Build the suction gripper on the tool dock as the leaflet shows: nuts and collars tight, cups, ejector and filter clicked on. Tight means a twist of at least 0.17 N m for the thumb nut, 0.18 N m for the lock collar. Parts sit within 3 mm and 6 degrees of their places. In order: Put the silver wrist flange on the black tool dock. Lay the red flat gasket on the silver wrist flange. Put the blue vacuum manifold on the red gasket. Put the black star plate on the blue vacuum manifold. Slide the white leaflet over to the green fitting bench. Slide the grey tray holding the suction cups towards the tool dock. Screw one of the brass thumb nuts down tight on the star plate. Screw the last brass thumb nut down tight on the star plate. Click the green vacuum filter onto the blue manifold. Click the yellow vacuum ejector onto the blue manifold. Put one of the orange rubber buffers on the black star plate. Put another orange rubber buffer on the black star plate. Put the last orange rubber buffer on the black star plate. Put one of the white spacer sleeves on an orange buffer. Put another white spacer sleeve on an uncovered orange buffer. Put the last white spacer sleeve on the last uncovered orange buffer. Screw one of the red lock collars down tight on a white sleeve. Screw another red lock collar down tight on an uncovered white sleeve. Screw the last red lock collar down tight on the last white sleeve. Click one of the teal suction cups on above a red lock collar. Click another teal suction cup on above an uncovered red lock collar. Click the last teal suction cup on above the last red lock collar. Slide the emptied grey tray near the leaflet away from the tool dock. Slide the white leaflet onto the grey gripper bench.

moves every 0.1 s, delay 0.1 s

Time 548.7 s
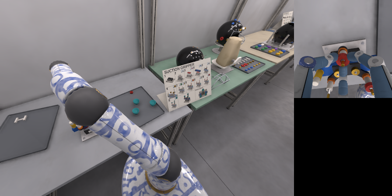C547 R406633354499600498598500482021t500480645i517508645m486509645e462559295 E470547

hold
Rt500523487i475488484m519477483
R499499501
R499499501500501500500
R499499501500508500500i476489484m520476482
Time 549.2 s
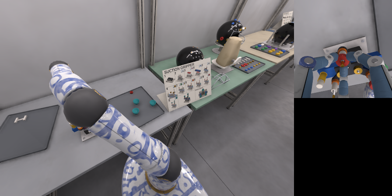C547 R406633354499600499596500472020t500481645i516506645m486510645e462559295 E470547

R499499501500515500500
R499499501500512500500t501523487i476490485m520474482
hold
Rt501523487i475492485m518472481
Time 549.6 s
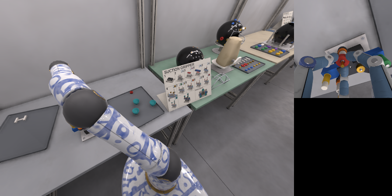C547 R406633354499600499591500459020t500481645i517505644m486512645e461559295 E470547

hold
R499499500500502500500t501523487i475493485m518471480
R499499500500509500500
R499500501500514500500i475494485
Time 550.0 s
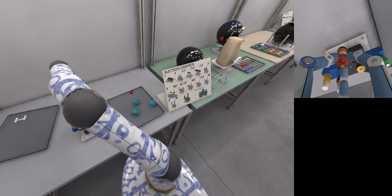C547 R406633354499600498590500456020t500481645i516506644m486511646e461559294 E470547

R499500501501511501500
Rt501523487i475495486m518470480
R499499500500502500500
hold
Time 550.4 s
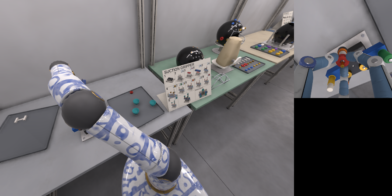C547 R406633354499600499584501446020t500481645i516506644m486511646e461559294 E470547

R499500501
Rt501518491i482493491m517476485
Rt500506497i493499497m506493496
Rt500499500i500501500m499500500
Rt500499500i501501500
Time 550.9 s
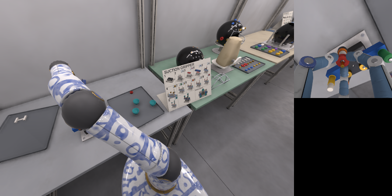C547 R406633354499600499584500446021t500481645i517506645m486512646e461560294 E470547

Rt500498500m498499500
R500500500t500497500i501501500m498499500
Rm498499500
Rt500499500i501501499m498499499
hold
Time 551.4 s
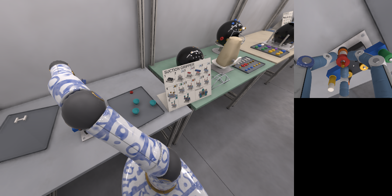C547 R406633354499600499584500445028t500477645i519508645m482514646e461560294 E470547

hold
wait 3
R500500500500499500500
R500500501500492500500
R500500501500483500500t500499500i501502501m498501501
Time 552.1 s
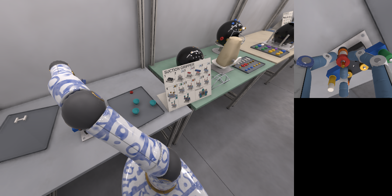C547 R406633354499600499585500447028t500478645i520508644m481513645e461560294 E470547

R500500500500468500500t500499501
R501500500500454500500m498500501
R501499500500448500500t500498501i501502501
R500499500500451500500i502502501m498500500
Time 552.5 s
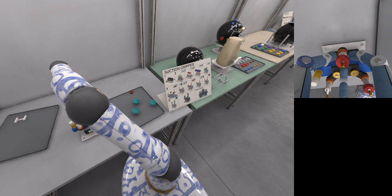C547 R406633354500600498600500508031t500476646i521510645m479513646e463558297 E470547

R500500500500469500500i502503501m498500500
R500500500500489501500t500499500
hold
hold
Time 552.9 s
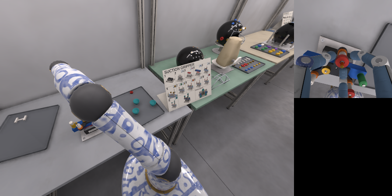C547 R406633354500600499593501536035t500475646i522513646m478513646e465557298 E470547

Rt500502500i499499500m502499500
Rt500504500i497498500m504497500
hold
Rt500504500i497498500m504497500
Rt500504500i497498500m504498500
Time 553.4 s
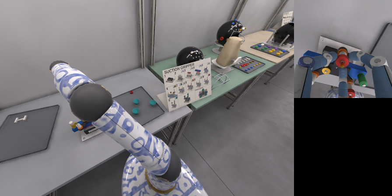C547 R406633354500600499594501535028t500478646i519511646m481511647e465557298 E470547

Rt500499500i497498500m504498500
Rt500499500i496498501m499500500
Rm499500500
Ri496498500
Rt500505498i494497497m509495497
Rt500513495i485491491m518490491
Rt500512495i486492492m516491492
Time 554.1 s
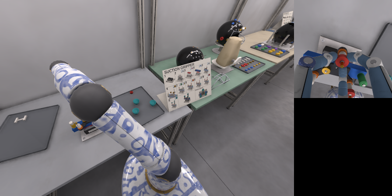C547 R406633354500600499594501535023t500479646i515509647m482510647e465557298 E470547

Rt500513494i484491490m518490490
R500499499500504500500t500516492i480488487m522487487
R500499499500511500500
R500499499500512500500t500518491i478487485m524485484
R500499500500507500500t500516492i478489486m522485486
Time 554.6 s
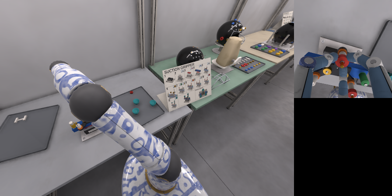C547 R406633354500600498596501528021t500480646i515507646m484510646e464557297 E470547

Rt500518491i476489485m522484485
Rt500515492i479491487m519485487
Rt500518491i476490485m522483485
R500499500500504500500t500521489i472488481m525481481
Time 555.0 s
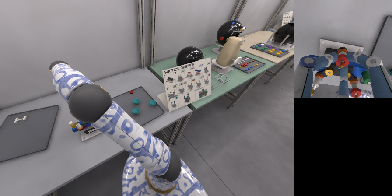C547 R406633354500600498598501522020t500481645i515507646m485511646e464558297 E470547

R500499500500512500500t500522488i471487479m527480479
R500499500500513500500
Ri471489480m526478479
Rm525477479
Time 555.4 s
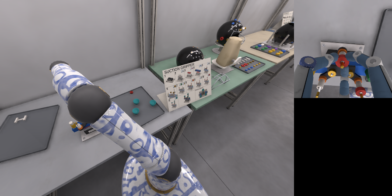C547 R406633354500600498600501509020t500481645i515505645m486513646e464558297 E470547

hold
Ri470491480m524476479
R500499500500505500500
R500499500500512500500
R500499500500513500500i470492481m524475479
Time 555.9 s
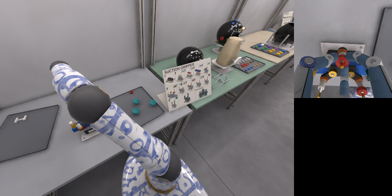C547 R406633354499600498600501501020t500481645i515505645m486513646e463558297 E470547

hold
Rt501521489i469494481m522473479
hold
Rt501521489i468495481m522471479
R500499500500505500500
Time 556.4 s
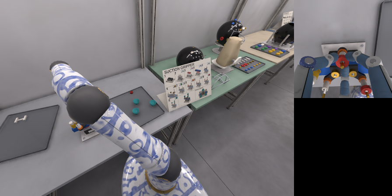C547 R406633354499600498600501495020t500481645i515505645m486513646e463558296 E470547

R500499500500513500500
R500499500500514500500t501521488i468496481m522470478
hold
Rt501521488i468497481m521469478
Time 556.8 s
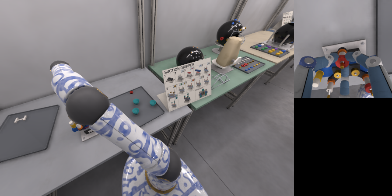C547 R406633354499600498598500482020t500481645i515505645m486513646e463558296 E470547

hold
Rt501521488i468498481m521468477
R499499499t501511495i483497492m515485490
Rt500501500i500499500m501500500
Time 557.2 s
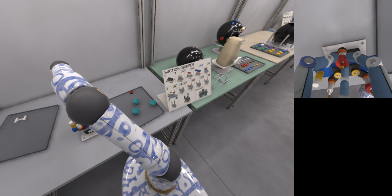C547 R406633354499600498598500482020t500481645i514506645m486513646e463558296 E470547

Rt500499500i501499500m500501500
Rt500498500i501500500m498500500
R500500500500501500500t500498499i500501499m498499499
Rt500497499i501501499m497499499
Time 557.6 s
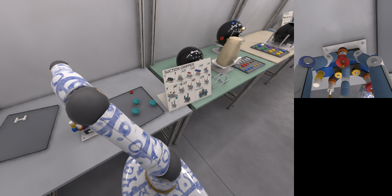C547 R406633354499600498598501481025t500479646i518506646m485516646e463558296 E470547

Rt500497500i502502499m496500500
Rt500499500
hold
Rt500500501i503503501m497500500
Rt500499501i503504501m497499500
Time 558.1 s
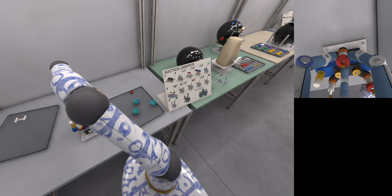C547 R406633354499600498598500480030t500477645i520508645m481516646e463558296 E470547

Rt500498501m497498500
Ri501503501
R500494500t500498501i501502501
R500483499500499500500
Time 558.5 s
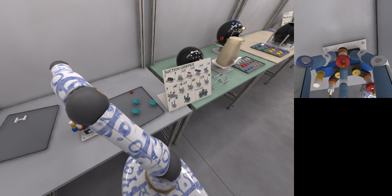C547 R406633354499600498598500480034t500475646i522512646m478514646e463558296 E470547

R505477505500493500500m499500500
R513478516500482500500
R521485525500474500500
R525494528500472500500
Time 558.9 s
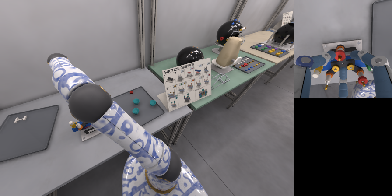C547 R409625357499600499600501493036t500474647i523513647m477514646e465557298 E470547

R526501529500472500500
R527505529500471500500
R528507529500470500500
R529508530500471500500
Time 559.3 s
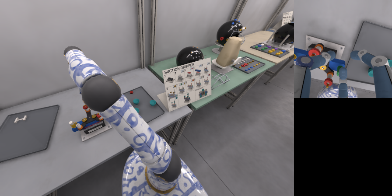C547 R420624369500600498593501536036t500474647i523513647m477514646e470556305 E470547

R529510531501471500500
R529511530501470500500
R529510528500471500500
R528510529500471500500
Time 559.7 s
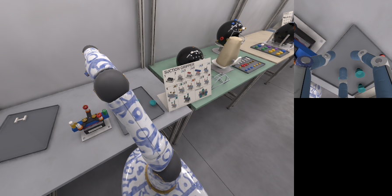C547 R433628382500600499568501573036t500474647i523513647m477514646e475557313 E470547

R527510529500470500500
R527511529501470500500
R526512529501471500500
R525511528500471500500
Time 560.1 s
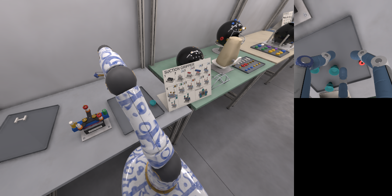C547 R446633395501600499529501596036t500474647i523513647m477514646e479560323 E470547

R526513528500471500500
R526515528501471500500
R525519527501471500500
R523523527500472500500
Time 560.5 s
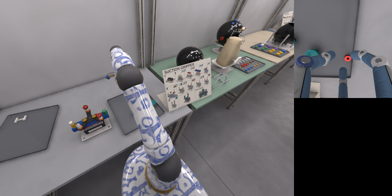C547 R457639407501600500486501599036t500474647i523513647m477514646e484565332 E470547

R519528523500476500500
R513536517501482500500e502518515
R507534510501488500500
R504525505501493500500
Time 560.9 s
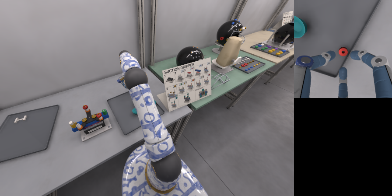C547 R465652417502600500451501587036t500474647i523513647m477514646e488574342 E470547

R502514503
R501504501
R500501500500500500500
hold
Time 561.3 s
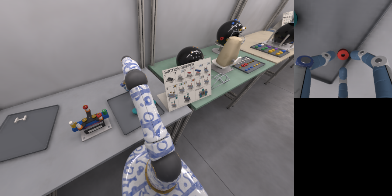C547 R467659419501600501446500584036t500474647i523513647m477514646e488577344 E470547

hold
R500503499
R500507499
R500510500
R501512501
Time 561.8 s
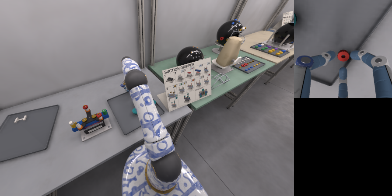C547 R467661419502600500446501584036t500474647i523513647m477514646e488577344 E470547

R501511500
R500508500
Rm500501501
Ri501502500
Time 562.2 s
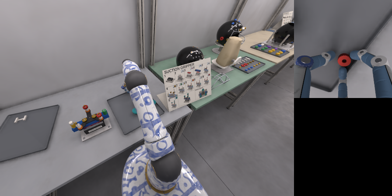C547 R467665419501600500446501584036t500474647i523512647m477512646e487578345 E470547

R500502500
hold
Rt500503500i498500501m502500501
Rt500505500i496499500m504498500
Rt500505500i496498500m505498500
Rt500502500i497499500m503499500
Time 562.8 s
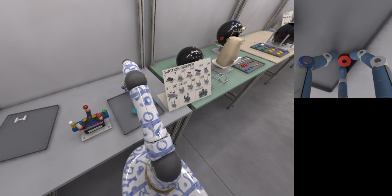C547 R467665419502600501446500584031t500478647i521511647m479512647e487578345 E470547

Rt500504498i495498498m505498498
Rt500507497i491495496m509495496
Rt500509497i489494495m511494495
hold
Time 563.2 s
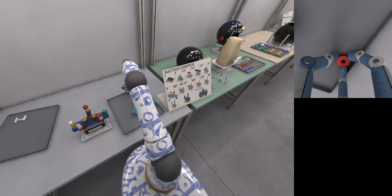C547 R467665419501600501446500584023t500481645i517510645m483510645e487578344 E470547

R500500500t500506498
R500499500
R500498500
R500497500t500506497
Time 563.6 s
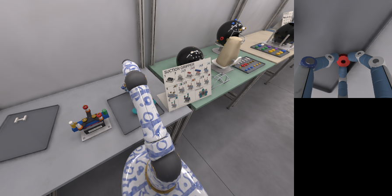C547 R467665419502600500446501584023t500482646i517510645m483510645e487578344 E470547

R500496500
R500494500
R500487500
R500479499500499500500
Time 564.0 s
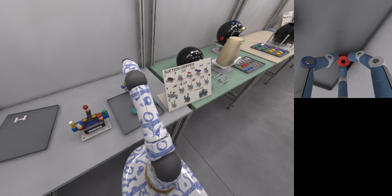C547 R467663419502600500446501584023t500482645i517510645m483510645e487578344 E470547

R498470496500495500500
R495464492500490500500
R491464487500484500500
R489468484499480500500
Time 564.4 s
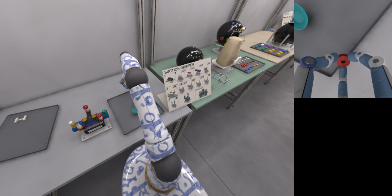C547 R465649417501600501437500578023t500482645i517510645m483510645e488573341 E470547

R487472482499477500500
R486478481500476500500
R486482479500476500500
R486483478499476500500
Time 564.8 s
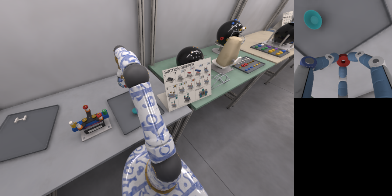C547 R460638409501600502414500551023t500482645i517510645m483510645e489565335 E470547

R486485478499477500500
R486486477500477500500
R486487475500476500500
R486488476499476500500
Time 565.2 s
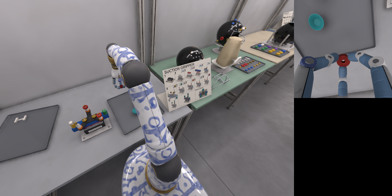C547 R453631399500600502402500517022t500482645i517510645m483510645e490558328 E470547

R487490477499476500500
R486491476500476500500
R486492476500476500500m510496496
R485493476499476500500
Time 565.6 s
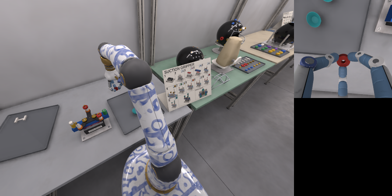C547 R447627389500600502402500481022t500482645i517510645m483510645e491553322 E470547

R485494476499476500500
R486494476500476500500
R487495477500477500500
R486496477500476500500
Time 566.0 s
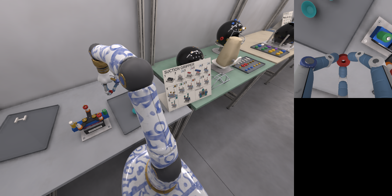C547 R441625379499600502416500446022t500482645i517510645m483510646e492550316 E470547

R486498478500476500500
R486498478499476500500
R486498479499476500500
R487499480500477500500
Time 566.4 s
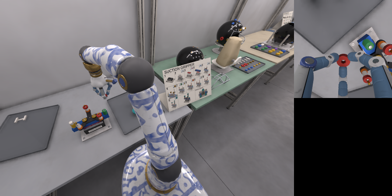C547 R434624369499600501440500420022t500482645i517510645m483510646e492548313 E470547

R487499480500477500500
R487498479500476500500
R487498480500476500500
R487498480500476500500
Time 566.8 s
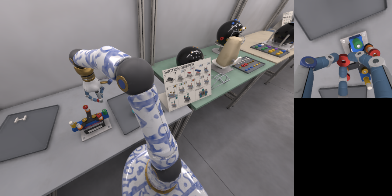C547 R428623359499600501477501403022t500482645i517510645m483510646e492547310 E470547

R487499480499476500500
R487499479499476500500i490496496m510496496
R486499479500476500500
R486499477500476501500
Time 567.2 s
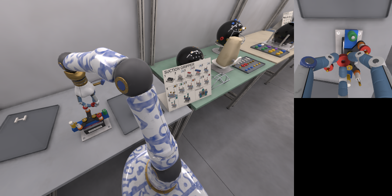C547 R422623351499600500509500400022t500482645i517510646m483510646e491546308 E470547

R486499476500476501500
R486499475500477500500
R485499475500477500500
R484500475499476500500
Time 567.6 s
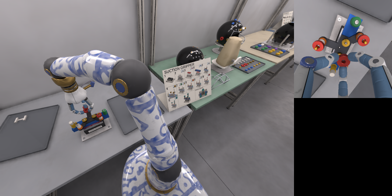C547 R416622340499600500544500410022t500482645i517510646m483510646e490546307 E470547

R484503473499476500500e491501495
R484507473500477500500
R487507477500482501500
R492505485500489501500
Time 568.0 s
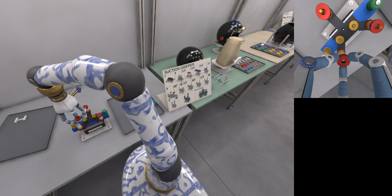C547 R408625328499600499574500433022t500482645i517510646m483510646e486547305 E470547

R496503492500494500500
hold
hold
hold
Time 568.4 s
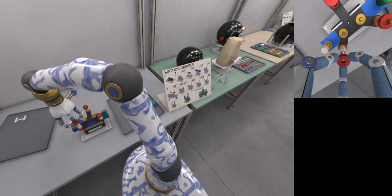C547 R407626325499600499578500437022t500482645i517510646m483510646e485547305 E470547

R500499501
R499500501
hold
R500500501
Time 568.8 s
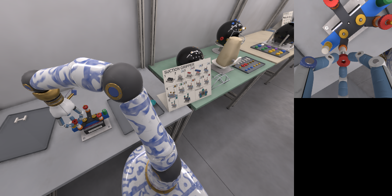C547 R407626326499600499578500437022t500482645i517510646m483510646e485547305 E470547

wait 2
R500501500
R499502500
R499503500
R500503500
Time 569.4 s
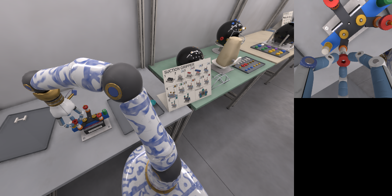C547 R406626326499600499578500437022t500482645i517510646m483510646e484548305 E470547

R500503500
R500504500
R500505500
R501505500
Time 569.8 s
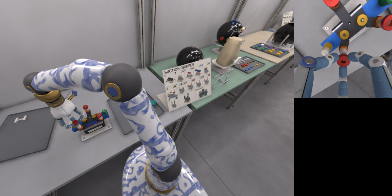C547 R406628326499600499578500437022t500482645i517510646m483510646e484548305 E470547

R501505500
R500505501
R500504501
R500504500
